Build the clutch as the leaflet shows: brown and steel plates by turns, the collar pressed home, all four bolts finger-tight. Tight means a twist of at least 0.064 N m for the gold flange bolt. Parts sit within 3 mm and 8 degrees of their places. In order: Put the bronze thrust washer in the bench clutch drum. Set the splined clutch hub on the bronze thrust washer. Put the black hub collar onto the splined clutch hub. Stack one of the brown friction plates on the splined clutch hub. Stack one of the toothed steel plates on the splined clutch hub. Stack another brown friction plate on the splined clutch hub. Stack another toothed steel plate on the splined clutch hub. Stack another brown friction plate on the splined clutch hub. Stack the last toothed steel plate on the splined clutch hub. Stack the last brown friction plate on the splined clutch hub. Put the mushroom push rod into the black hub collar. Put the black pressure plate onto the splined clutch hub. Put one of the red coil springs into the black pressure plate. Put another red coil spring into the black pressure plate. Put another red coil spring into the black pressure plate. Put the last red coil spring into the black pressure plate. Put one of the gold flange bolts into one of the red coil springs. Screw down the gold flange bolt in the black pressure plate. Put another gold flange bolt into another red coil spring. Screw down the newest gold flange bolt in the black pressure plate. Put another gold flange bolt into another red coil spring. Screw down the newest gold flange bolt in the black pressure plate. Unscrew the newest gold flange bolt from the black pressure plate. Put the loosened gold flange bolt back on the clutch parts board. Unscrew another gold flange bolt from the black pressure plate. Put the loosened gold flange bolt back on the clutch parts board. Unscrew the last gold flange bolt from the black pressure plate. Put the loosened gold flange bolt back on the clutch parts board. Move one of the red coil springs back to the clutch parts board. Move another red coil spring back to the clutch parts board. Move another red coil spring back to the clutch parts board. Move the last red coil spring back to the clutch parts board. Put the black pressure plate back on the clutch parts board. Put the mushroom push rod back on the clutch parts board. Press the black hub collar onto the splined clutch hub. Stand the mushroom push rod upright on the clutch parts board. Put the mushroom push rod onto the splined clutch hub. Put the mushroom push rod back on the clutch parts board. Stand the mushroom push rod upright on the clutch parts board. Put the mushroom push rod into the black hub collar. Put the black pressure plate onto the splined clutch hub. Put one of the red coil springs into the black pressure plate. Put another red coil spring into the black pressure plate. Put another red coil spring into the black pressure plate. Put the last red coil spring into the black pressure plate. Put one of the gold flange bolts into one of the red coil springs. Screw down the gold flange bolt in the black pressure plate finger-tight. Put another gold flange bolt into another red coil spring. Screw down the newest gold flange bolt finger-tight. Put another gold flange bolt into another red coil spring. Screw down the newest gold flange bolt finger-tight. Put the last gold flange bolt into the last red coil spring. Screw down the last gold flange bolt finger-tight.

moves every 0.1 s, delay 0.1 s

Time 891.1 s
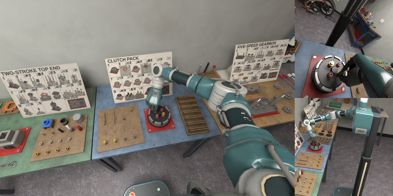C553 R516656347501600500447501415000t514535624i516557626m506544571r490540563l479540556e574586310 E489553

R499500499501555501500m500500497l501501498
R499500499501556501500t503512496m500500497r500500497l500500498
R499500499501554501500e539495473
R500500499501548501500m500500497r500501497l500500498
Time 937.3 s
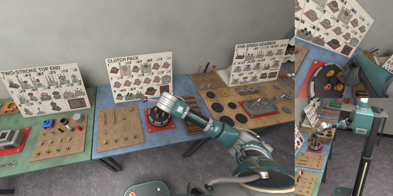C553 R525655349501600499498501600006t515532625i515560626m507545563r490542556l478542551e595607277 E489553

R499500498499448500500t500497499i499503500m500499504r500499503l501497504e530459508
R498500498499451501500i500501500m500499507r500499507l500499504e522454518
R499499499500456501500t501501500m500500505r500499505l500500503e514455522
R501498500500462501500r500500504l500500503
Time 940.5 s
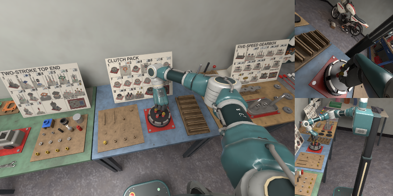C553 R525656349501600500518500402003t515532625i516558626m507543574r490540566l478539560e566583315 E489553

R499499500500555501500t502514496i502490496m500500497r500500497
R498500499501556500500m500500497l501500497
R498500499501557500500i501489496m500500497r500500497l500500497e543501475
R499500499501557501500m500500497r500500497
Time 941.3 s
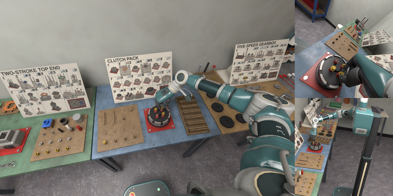C553 R525656349501600499400501497001t515535624i516557625m507544567r490540559l479540554e599583294 E489553

R499500500502538500500
R499500499502536500500
R498500498501534501500m500501498r499501499l500501499e509508485
R498500498500534501500e504522482
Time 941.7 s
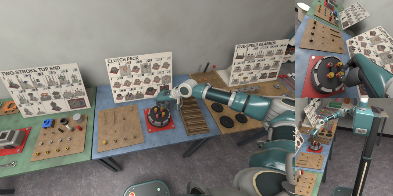C553 R525656350501600500413501550001t515535624i516557625m507544565r490541557l479541552e605582288 E489553

R498500498500538500500e498534478
R498499499501543500500r500501499e489546476
R499499499501548500500e481548480
R499499499501553500500
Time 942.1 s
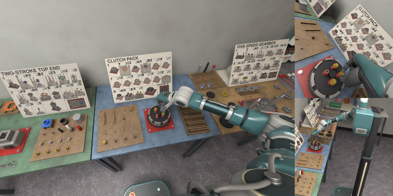C553 R524656349500600499455501589001t514535624i516557625m507545563r490542556l478542551e601599279 E489553

R499499500501556500500
R499499500500557500500
R499499499500557499500e446534509
R499499499500557499500
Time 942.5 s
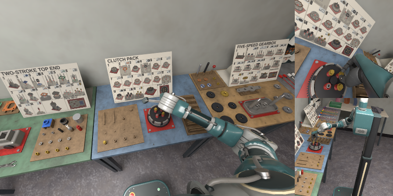C553 R525656350499600500535501594001t514534624i516557625m507545563r490542556l478542551e582615280 E489553

R498499498500549499500
R498499498499527499500
R498499498499508499500
R499499498
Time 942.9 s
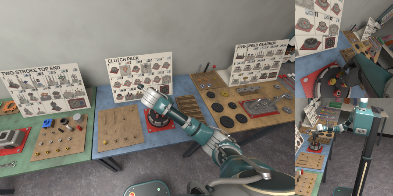C553 R525656349500600500579500561001t514535624i516557625m507545563r490542556l478542551e569621282 E489553

hold
hold
R499499498500497500500t502507498i501494498
R500499498500491500500t500501500i500499500e512495501
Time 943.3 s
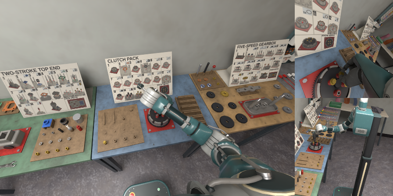C553 R525656349500600500579500562001t514535624i516557625m507545563r490542556l478542551e569621282 E489553

R500498499500474500500t500499500i500501500
R500498499499457499500t500498500i500501500
R500498498499448499500t500498500i500502500
R500499498500446500500t500498500i500502500e552465492
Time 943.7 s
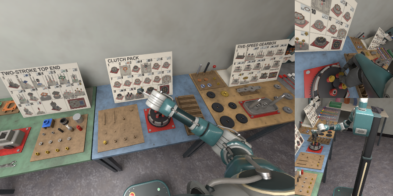C553 R525655349501600499543500590005t514533624i516559626m507545563r490542556l478542551e585614279 E489553

R499499499500446501500t500496499i500503499
R499499499499446501500t500498499
R498499499499448501500t500499500i499502500m500500501r500500501l500500501
R498499498500450501500m500500502r500500503e523455515
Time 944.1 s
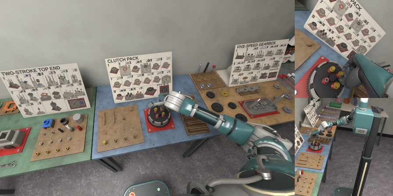C553 R525656349502600499465502594009t514530624i516562625m507545563r490542556l478542551e601598279 E489553

R499499499500455501500i499501501m500499507r500499503l501498505e516452522
R502499500500462501500i500501500m500499505r500498507l500499503e507459522
R501499500500465501500t501500500l500499502e500472519
R501499500500465501500m499500502r500500504l501498503
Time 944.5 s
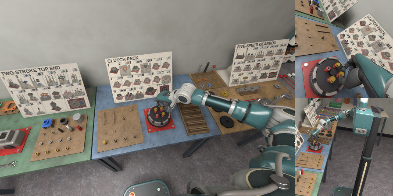C553 R525656349501600499417501555009t514530624i515564626m507543569r490540562l478540555e605582288 E489553

R500499500499464500500r500500502
R499499499499462500500m500500502r500500502
R498499499500457500500m500500502l500500501
R498499499500451500500m500500502
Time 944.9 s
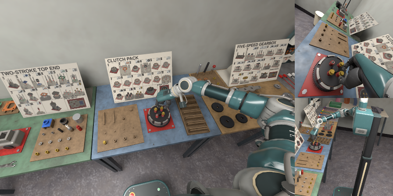C553 R525655349501600500400501503009t515530624i515565625m506543571r490540566l479538558e598583294 E489553

R498499499499447500500m500500502l500501501e462505530
R499499499499446500500m500500502
R500499499499446499500
R500499498500446499500l500500501
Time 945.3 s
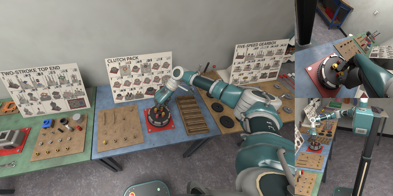C553 R525655349500600500420500440009t515530624i515565625m506543573r490540566l479539559e587585303 E489553

R500499498500446499500e458494524
R500500499500446498500
R500500500500445498500
R500500499500447498500
